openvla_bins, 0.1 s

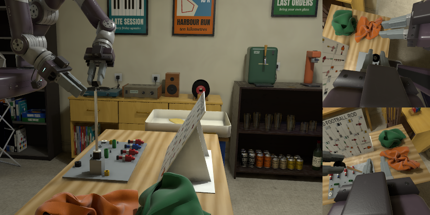R -252 -50 990, 76 64 -4, -22 19 -96, 26. L -222 -90 1078, -8 87 -48, -99 -4 11, 22. Base. Camera 466, 2 -98 -20

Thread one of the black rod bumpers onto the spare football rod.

128 128 128 128 128 128 70 128 130 128 128 128 128 43 128 128 128
